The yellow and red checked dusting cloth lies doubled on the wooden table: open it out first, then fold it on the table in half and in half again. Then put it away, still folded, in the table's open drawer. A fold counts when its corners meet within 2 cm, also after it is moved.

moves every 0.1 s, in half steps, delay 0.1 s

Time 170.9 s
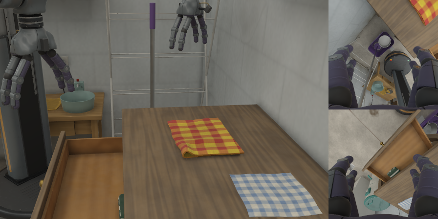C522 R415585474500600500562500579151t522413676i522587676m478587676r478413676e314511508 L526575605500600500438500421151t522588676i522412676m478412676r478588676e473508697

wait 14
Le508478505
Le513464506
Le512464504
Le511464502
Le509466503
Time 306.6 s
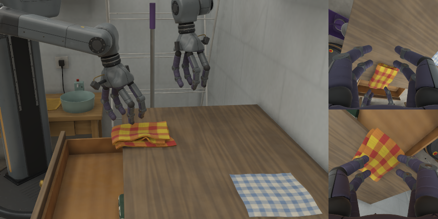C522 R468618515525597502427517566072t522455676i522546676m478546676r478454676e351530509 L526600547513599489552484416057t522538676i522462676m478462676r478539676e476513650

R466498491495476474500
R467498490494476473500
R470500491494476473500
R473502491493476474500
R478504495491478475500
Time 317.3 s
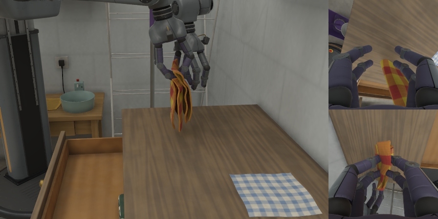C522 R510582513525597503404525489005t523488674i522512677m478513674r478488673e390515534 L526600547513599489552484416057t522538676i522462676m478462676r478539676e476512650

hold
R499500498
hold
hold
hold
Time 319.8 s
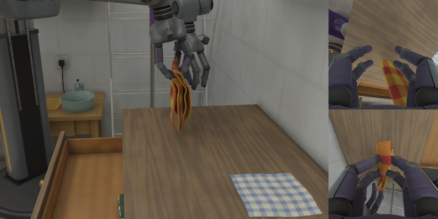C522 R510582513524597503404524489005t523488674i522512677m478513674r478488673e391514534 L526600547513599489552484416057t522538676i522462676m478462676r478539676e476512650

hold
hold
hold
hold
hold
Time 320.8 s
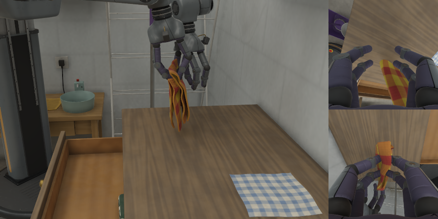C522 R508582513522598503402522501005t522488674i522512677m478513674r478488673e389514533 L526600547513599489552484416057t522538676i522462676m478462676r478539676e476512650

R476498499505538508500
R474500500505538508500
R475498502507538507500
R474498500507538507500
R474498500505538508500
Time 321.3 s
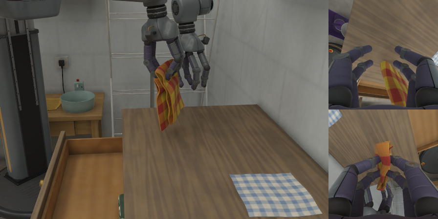C522 R501582513515599501408514536005t522488674i522512677m478513674r478488673e386514529 L526600547513599489552484416057t522538676i522462676m478462676r478539676e476512650

R474500500504538507500
R474500500504538507500
R473500498504538507500
R474498500505538504500
R471500500505538504500
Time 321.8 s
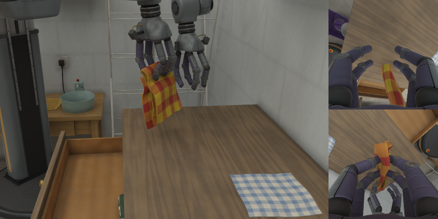C522 R494582513511599501424507564005t521488674i522512677m478513674r478488673e381515524 L526600547513599489552484416057t522538676i522462676m478462676r478539676e476512650

R472500501505538504500
R472498501503538505500
R472498501503538505500
R472500501503540505500
R472500501504540502500
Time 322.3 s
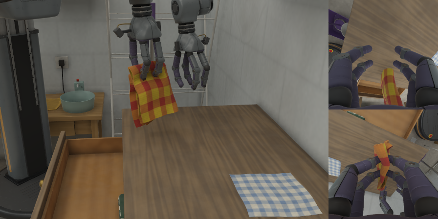C522 R486581513507600501454503589005t521488674i522512677m478513674r478488673e375515519 L526600547513599489552484416057t522538676i522462676m478462676r478539676e476512650

R472500501504538502500
R471500500502538503500
R471500502502540503500
R469500501502540503500
R471500500502538503500
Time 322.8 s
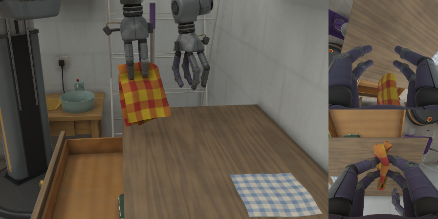C522 R478582513505600500490500599005t520488674i522512677m478513674r478488673e368516514 L526600547513599489552484416057t522538676i522462676m478462676r478539676e476512650

R473500498502538503500
R470500498502540503500
R469500496502540503500
R468502495502538503500
R465502494502538503500
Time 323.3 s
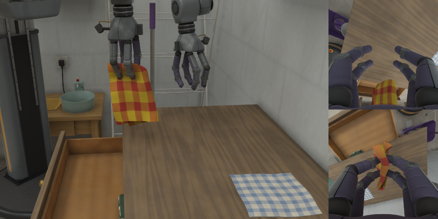C522 R470582513503600500526499597005t520488674i522512677m478513674r478488673e362517510 L526600547513599489552484416057t522538676i522462676m478462676r478539676e476513650

R464504492502540503500
R466506491501540502500
R466506491499538503500
R468508492499538503500
R472512494499540503500
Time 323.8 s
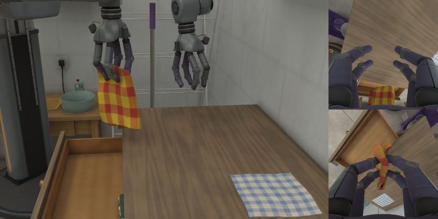C522 R460584511501600500559499581005t520488674i522512677m478513674r478488673e354518507 L526600547513599489552484416057t522538676i522462676m478462676r478539676e476513650

R481526496501540502500
R491538497501538502500
R496548498500530500500
R501552502500522500500
R512550504500516500500
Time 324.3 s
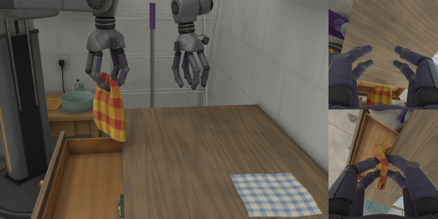C522 R456592510500600500582500557004t520488674i522512677m478513674r478488673e350522506 L526600547513599489552484416057t522538676i522462676m478462676r478539676e476512650

R526542507499514498500
R534538509499514498500
R541534509499514498500
R545530511501516497500
R546526513502516492500
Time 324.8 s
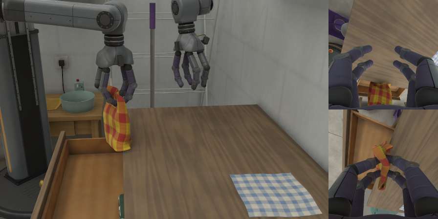C522 R463604511500600500589500545004t520488674i522512677m478513674r478488673e358527511 L526600547513599489552484416057t522538676i522462676m478462676r478539676e476512650

R545526511501516490500
R545528511502516492500
R544530512502514492500
R543534511502514492500
R543534511503512491500
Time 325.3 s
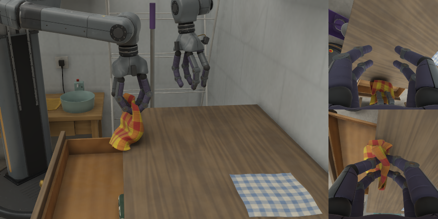C522 R476612515506600502594494533004t520488674i522512677m478513674r478488673e367531517 L526600547513599489552484416057t522538676i522462676m478462676r478539676e476512650

R541534509502510489500
R539536508501508490500
R538536511501508490500
R541534512502506489500
R540530510502504489500
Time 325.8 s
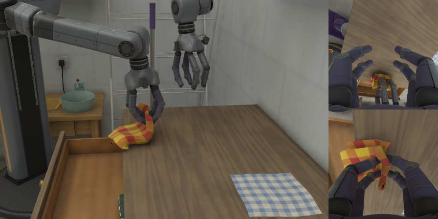C522 R488622517514599504596486525004t520489674i522512677m478514674r478488673e375535525 L526600547513599489552484416057t522538676i522462676m478462676r478539676e476512650

R536518508502504489500
R528510506501502490500
R514504503
R506502501501502497500
hold
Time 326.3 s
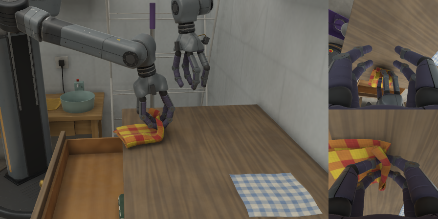C522 R496627519521598505595478523004t520489674i522512677m478514675r478488673e380537531 L526600547513599489552484416057t522538676i522462676m478462676r478539676e476512650

hold
hold
hold
R507500503501500497500t502527484i500455469m500461475r500535478
R514500503501498494500t502507495i500479486m500483490r500514492
R518498505500496493500t502482501i500514498m500513500r500484502
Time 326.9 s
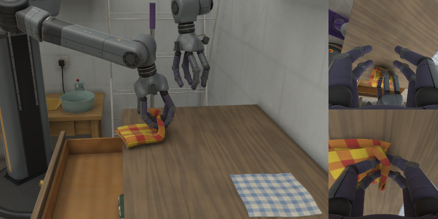C522 R497627520522597506594477524004t520489674i522512677m478514675r478488673e381537531 L526600547513599489552484416057t522538676i522462676m478462676r478539676e476512650

R519498504500496493500t502471502i500529499m500526501r500471503
R518496505500496493500t502470502i500532499m500528501r500468503
R517496504499496491500t501483501i500522500m500521501r500477501
R517496504501494490500t500496500i500507500m500507500r500493500
R517496504501494490500r500501500
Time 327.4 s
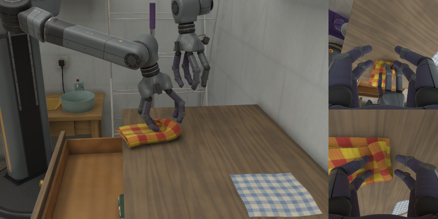C522 R502626521528596507591471528067t522457676i522543675m478543676r478456676e382538533 L526600547513599489552484416057t522538676i522462676m478462676r478539676e476512650

R517496504499494491500t500506499i500491499m500490499r500510499
R515492505499494491500t500514498i500478496m500477496r500522496
R508480502500494496500t500521495i500470492m500469492r500530492
R497468499498494504500t500496501i500507501m500507501r500493501
R484462494494494513500i500518504r500483504
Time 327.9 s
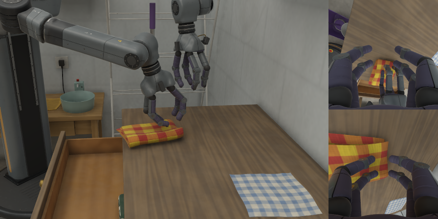C522 R506623522533594508588466533026t522474672i522519671m478519671r478480671e381538533 L526600547513599489552484416057t522538676i522462676m478462676r478539676e476512650

R470466486492494522500t500486503
R455480474492494524500
R445496466493494526500
R442506461495496525500
R449510462495500525500
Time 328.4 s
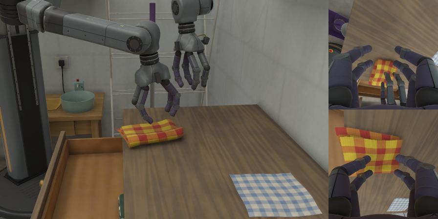C522 R494617515514599503591486540063t522459676i522541676m478540676r478459676e382532530 L526600547513599489552484416057t522538676i522462676m478462676r478539676e476513650

R461514468497500521500
R474514479497500514500
R485510488497500509500
hold
hold
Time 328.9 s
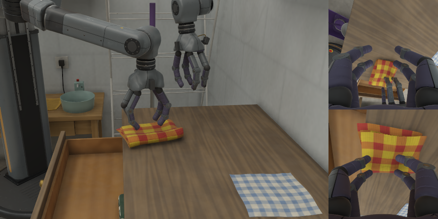C522 R486620509500600500591500540063t522459676i522541676m478540676r478459676e385530533 L526600547513599489552484416057t522538676i522462676m478462676r478539676e476512650

hold
R492512510500506500500
R486524519500512500500
R488536515500510500500
R494538506
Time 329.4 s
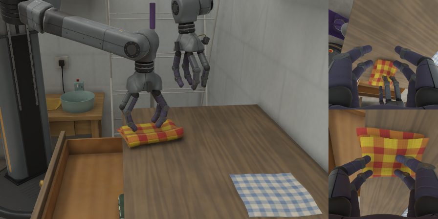C522 R484624511500600500594500535063t522459676i522541676m478541676r478459676e384532532 L526600547513599489552484416057t522538676i522462676m478462676r478539676e476512650

R498536504500502500500
R498528501
R498516501
hold
Rm500501501r500498500
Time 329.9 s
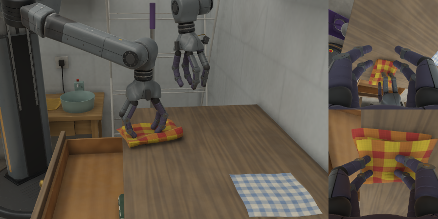C522 R484630512500600500594500534063t522459676i522541676m478540675r478460676e384534534 L526599548513598489552484416057t522538676i522462676m478462676r478539676e476512650

hold
hold
Rm500502501r500498501
R496508498500494500500
R494510494500478500500
R492510491501466502500t500499501r500498501
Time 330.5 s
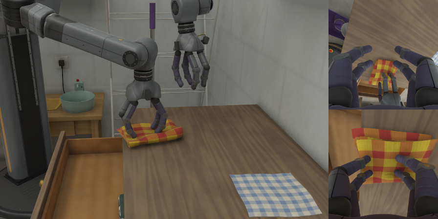C522 R484630512500600500593500536063t522459676i522541676m478540676r478460676e384535534 L526599548513599489552484416057t522538676i522462676m478462676r478539676e476513650

R491508489501464502500r500498501
R491508489500464500500
R491510489500462500500m500502500
R489510490501462502500r500497500
R489510490501462502500t500498500
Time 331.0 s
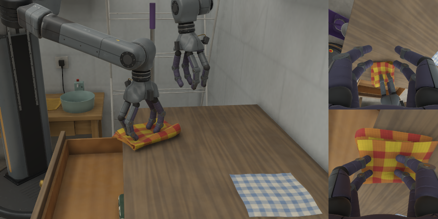C522 R482630510500600500577500564063t522460676i522542676m478541676r478459676e383535532 L526599548513599489552484416057t522538676i522462676m478462676r478539676e476513650

R491508489500462500500t500497500m500503500
R491508489500462500500
R490510488500462500500
R490510488500462500500i500499501
R489508490501462502500
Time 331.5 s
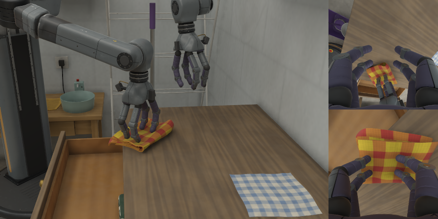C522 R481630508500600500553500585063t522460676i522542676m478541676r478459676e381535530 L526599548513599489552484416057t522538676i522462676m478462676r478539676e476513650

R489508490499462503500
R491510489498462501500t500497500
R491508489500460500500i500499500m500502501
R491508489500460500500t500497501
R491510489500462500500t500497501
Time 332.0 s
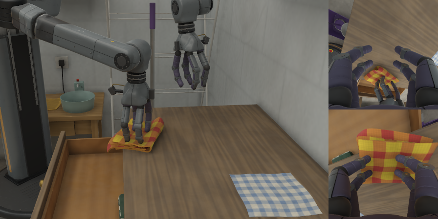C522 R479630505500600500517500599063t522459676i522541677m478541676r478459676e379534529 L526599548513599489552484416057t522538676i522462676m478462676r478539676e476512650

R491510489501462502500
R491508489501462502500
R492508491498470501500t500497500i500500499r500498501
R494510494498484501500
hold
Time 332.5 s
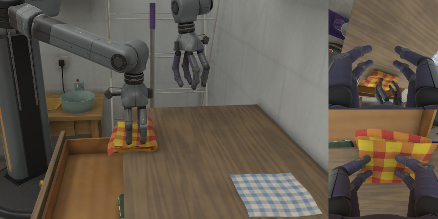C522 R477630503500600500485500599063t522459676i522541676m478541676r478458676e378534527 L526599548513599489552484416057t522538676i522462676m478462676r478539676e476512650

Rm500503500
hold
R495502496t500504500i500496500m500496500r500505500 L489502498502496499500t500498500i500503500m500503500r500497500
R495488496i500496501m500495500 L465502494506486494500t500489497i500516496m500515497r500485497
R496474498t500505500r500505500 L442504492508476490500t500497499i500504499m500503499r500497499
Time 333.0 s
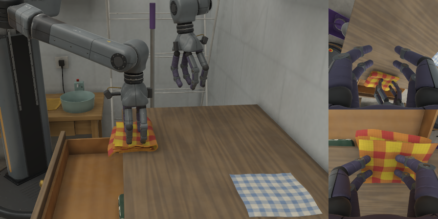C522 R477630503500600500483500599061t522460676i522540675m478540676r478460676e378534527 L524600547515598491554484418055t522537676i522463676m478463676r478537676e476512650

R499462498t500501500i500499500m500499500r500501500 L430504491509472487500t500488497i500517496m500516496r500484496
R500460500t500513498i500482496m500482496r500519496 L425506491509468487500t500504502i500494502m500494502r500505502
R498470501t500524493i500465488m500465488r500535488 L426506488506466487500
R497480499501494497500t500500501i500501500m500501500r500499500 L428510487501468487500t500507502
R496484493501486494500i500513504m500514504 L432512487499468487500
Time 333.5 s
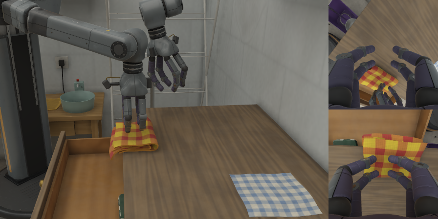C522 R476621503500600500482500598017t522479672i522515670m478514670r478485670e375531523 L505601545527596502574480435047t522534676i522468676m478467676r478533676e474508645

R491488489501478490500t500486504 L436512489497468488500m500499500
R488490489501472487500 L440510489495472489500
R486494485500468486500 L450512492494474487500
R487494487499468484500 L456514490492478488500
R487496487497468485500 L461512492492480491500
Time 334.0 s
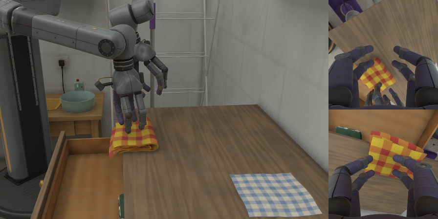C522 R474618500511599501458504591050t522465676i522534676m478535676r478465676e366531516 L489605542538592506585468459050t522535676i522466676m478465676r478534676e471507638

R487496487497468485500 L462512493492482491500
R487498487496468483500 L465512494493484490500
R487498487495468484500 L467512493493484490500
R488498489495470484500 L467512493492484491500
R488496489494470483500 L468512492492486491500
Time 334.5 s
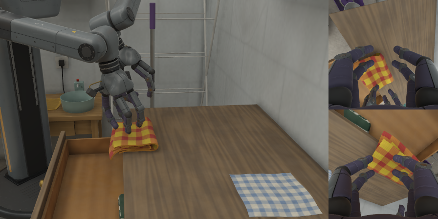C522 R471617496525597503434515574050t522465676i522535676m478535676r478465676e353533510 L480608540545589507587457476050t522535676i522466676m478465676r478534676e468508632

R488500489494470483500 L470512491492486491500
R488500489492470484500 L469512489492488491500
R488500489491470482500 L470514491493488490500
R488498489491472482500 L469516489493488490500
R488500489490472480500 L470516486493490490500
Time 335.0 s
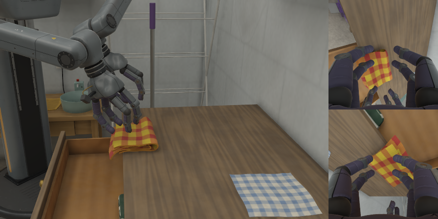C522 R468617493539592504420532550050t522465676i522535676m478535676r478465676e341535507 L471612537553585506585448491050t522535676i522466676m478465676r478534676e463510626

R491500489490472480500 L470516483495490489500
R489502490487474480500 L469518482494490487500
R487506494487474480500 L468520480494492487500
R482514502489474479500 L467524478496494486500
R479518504488476477500 L469524477496494486500
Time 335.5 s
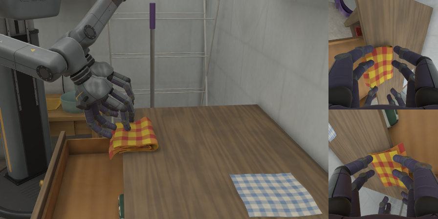C522 R465617491554584506418552524050t522465676i522535676m478535676r478465676e329538506 L463617532561579507579438501050t522535676i522465676m478465676r478535676e455514617

R473526506485478476500 L468526476496494486500
R473528510484478475500 L469528475497494485500
R473530513485480476500 L470530476497496485500
R472528511486482478500 L473526477496498486500
R479522509488486482500 L481520481498498489500e458534487
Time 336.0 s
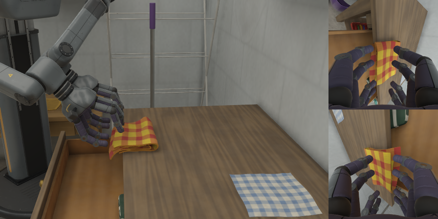C522 R459624493570571508429570499050t522465676i522535676m478535676r478465676e315544509 L455624525571570509569428507050t522535676i522465676m478465676r478535676e439522607

R491512504 L490510492
L500502500499500498500
hold
hold
hold
